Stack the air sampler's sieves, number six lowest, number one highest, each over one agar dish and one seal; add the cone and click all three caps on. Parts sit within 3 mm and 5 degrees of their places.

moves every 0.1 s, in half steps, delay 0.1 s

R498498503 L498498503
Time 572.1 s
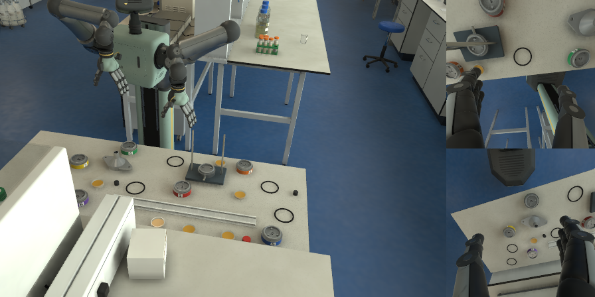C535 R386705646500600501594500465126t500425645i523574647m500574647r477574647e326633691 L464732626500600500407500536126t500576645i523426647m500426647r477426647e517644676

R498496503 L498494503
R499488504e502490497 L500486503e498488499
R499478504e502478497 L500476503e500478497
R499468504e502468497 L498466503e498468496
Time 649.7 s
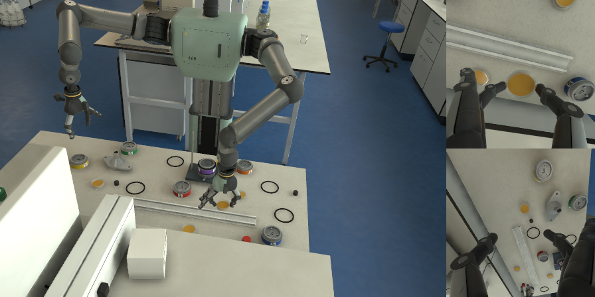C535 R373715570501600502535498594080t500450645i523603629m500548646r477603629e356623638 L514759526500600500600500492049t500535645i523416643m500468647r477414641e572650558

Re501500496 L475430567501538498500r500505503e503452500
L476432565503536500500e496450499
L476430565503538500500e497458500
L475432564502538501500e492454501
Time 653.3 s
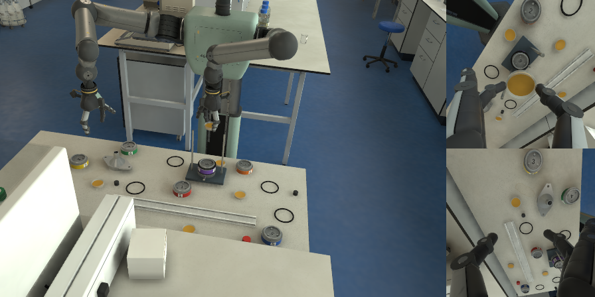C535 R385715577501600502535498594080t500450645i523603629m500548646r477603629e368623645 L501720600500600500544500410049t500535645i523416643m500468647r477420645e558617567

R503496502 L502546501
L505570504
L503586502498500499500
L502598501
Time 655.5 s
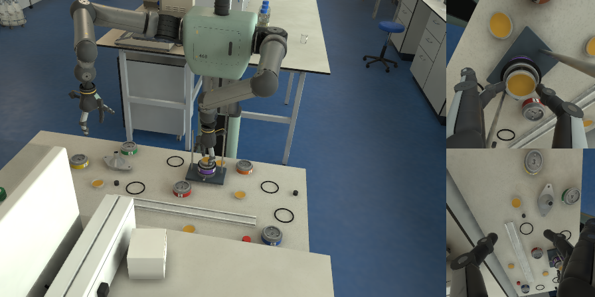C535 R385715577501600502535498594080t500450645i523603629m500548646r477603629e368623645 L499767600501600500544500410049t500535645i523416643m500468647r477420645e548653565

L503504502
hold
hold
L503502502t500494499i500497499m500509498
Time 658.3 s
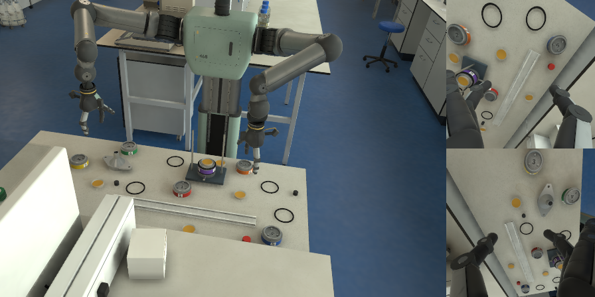C535 R385715577501600502535498594080t500450645i523603629m500548646r477603629e368623645 L543726539500600501518501402102t500561645i523397629m500441647r477397629e601621573

L547574443498512499500
L544580448498510499500
L540580450497510500500e487562484
L540582453497510500500e486570486
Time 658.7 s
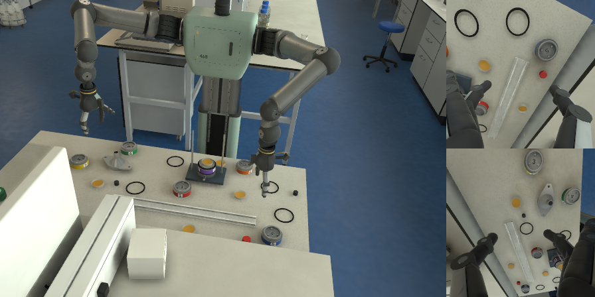C535 R385715577501600502535498594080t500450645i523603629m500548646r477603629e368623645 L553744526500600501510501401102t500561645i523397629m500441647r477397629e600633570

L540582453497510500500
L541582451497510500500e474568485
L540582453497508500500e469572488
L533578458497506500500
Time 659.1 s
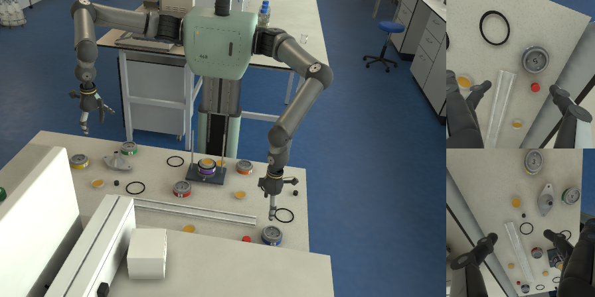C535 R385715577501600502535498594080t500450645i523603629m500548646r477603629e368623645 L561762515500600501503501400102t500561645i523397629m500441647r477397629e595648568

L530568462497506500500e458568492
L523556475e464558497
L513540487e468542495
L504518495e480524497
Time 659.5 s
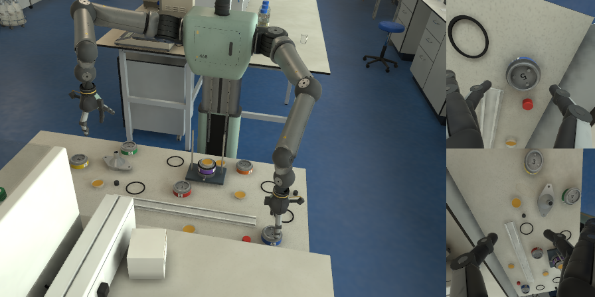C535 R385715577501600502535498594080t500450645i523603629m500548646r477603629e368623645 L566775508500600500500500400102t500561645i523397629m500441647r477397629e588659567

L503504500
hold
L502498504500500500500
hold
L499500502
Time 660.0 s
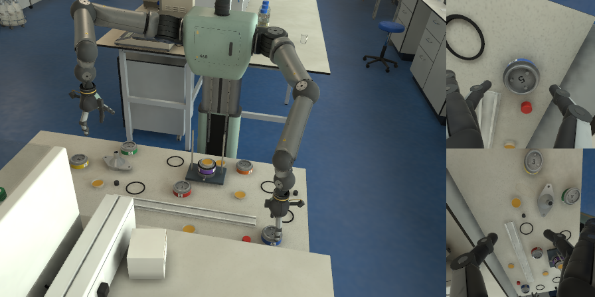C535 R385715577501600502535498594080t500450645i523603629m500548646r477603629e368623645 L566776508500600500500500400102t500561645i523397629m500441647r477397629e587660567

L497512500
L497526500
L497536500
L500542500t500497500m500501500
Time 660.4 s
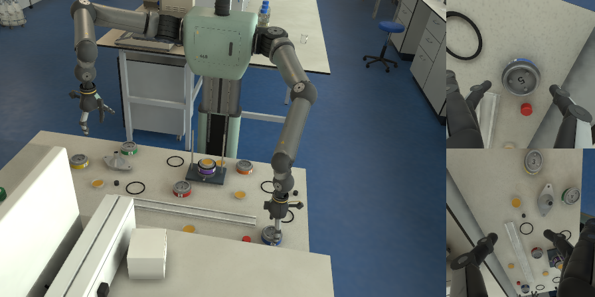C535 R385715577501600502535498594080t500450645i523603629m500548646r477603629e368623645 L566780508500600500500500400102t500561645i523397629m500441647r477397629e583665567

L500530500t500494500m500504500
L500516503t500491500m500508500
Lt500490500m500510500
L502500504t500492500m500511500
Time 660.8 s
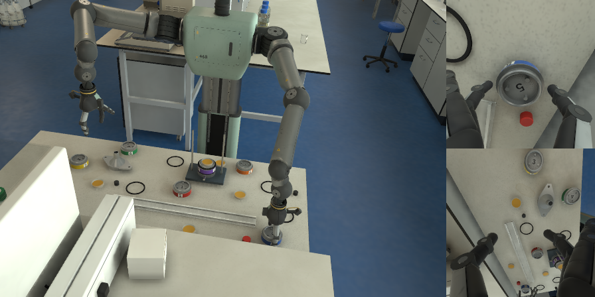C535 R385715577501600502535498594080t500450645i523603629m500548646r477603629e368623645 L565786507500600500500500400090t500555645i523397629m500446647r477397629e580669567

Lt500494500m500511500
Lt500495500m500512500
Lt500503500m500504500
Lt500494500i500504504m500515499r500504504
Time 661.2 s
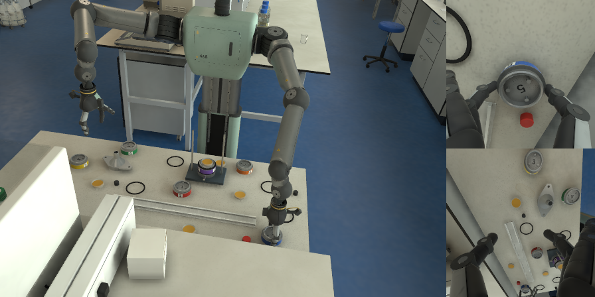C535 R385715577501600502535498594080t500450645i523603629m500548646r477603629e368623645 L565786507500600500500500400078t500550645i523397629m500454647r477397629e580669567

Lt500485500i500506505m500526496r500506505
L502498504501500498500t500481499i500506505m500529495r500506505
Lt500479498i500506505m500532493r500506505
L500498503500500500500t500476497i500506505r500506505
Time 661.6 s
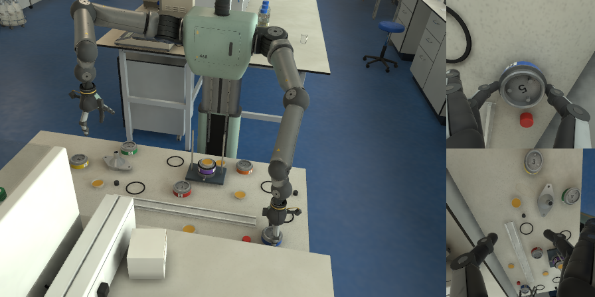C535 R385715577501600502535498594080t500450645i523603629m500548646r477603629e368623645 L565786507500600500500500400075t500551645i523403634m500458647r477403634e579669567

L501494506i500507505r500507505
L498476509t500477498i500506504
L493454515
L482436532499496502500t500478498i500504503r500504503
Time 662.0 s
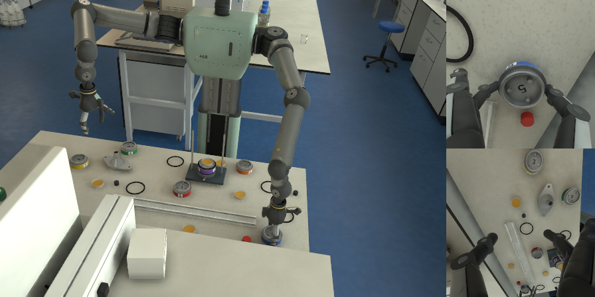C535 R385715577501600502535498594080t500450645i523603629m500548646r477603629e368623645 L565783508500600500500500400075t500550645i523410639m500457647r477410639e584664567

L470428548502494501500i500505503r500505503
L461428559502492501500i500504502r500504502
L452432567500490500500i500501500r500501500
L451434571501490498500i500501500r500502501
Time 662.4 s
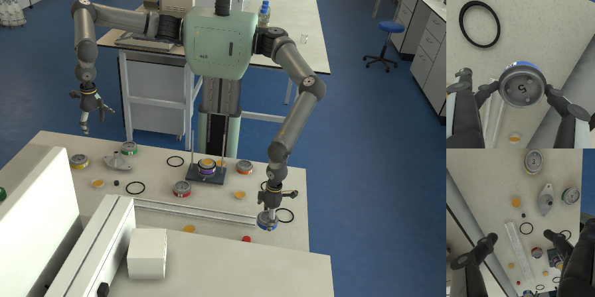C535 R385715577501600502535498594080t500450645i523603629m500548646r477603629e368623645 L558768519500600499505499400075t500550645i523415642m500457647r477415642e597653569

L451434571503490500500i500503502r500504502e518464504
L450434570502490501500e512462501
L450434570502490501500e507468501
L451434571503490500500i500501500r500502501
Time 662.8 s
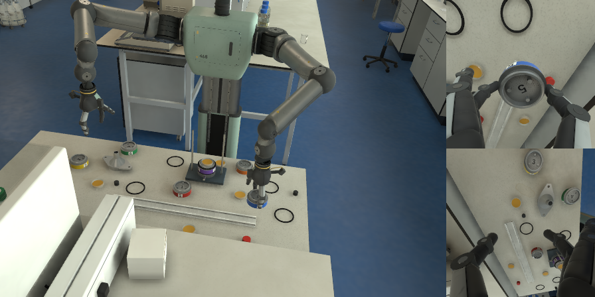C535 R385715577501600502535498594080t500450645i523603629m500548646r477603629e368623645 L547754534500600499513499401075t500550645i523417644m500457647r477418644e602645570

L453436570503488500500
L451436571502488501500
L450434570500490500500i500502501r500502501e478460493
L450434570501490498500e467434490
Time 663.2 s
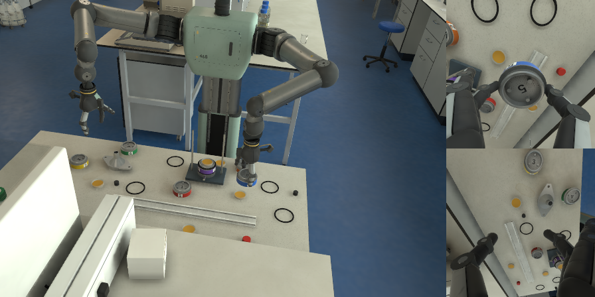C535 R385715577501600502535498594080t500450645i523603629m500548646r477603629e368623645 L536740549500600499522499402075t500550645i523418644m500457647r477419644e600638570

L448434569502488501500e462428493
L449436572502488501500e460432496
L449438574503490500500e452440496
L448444576503490500500e448454495
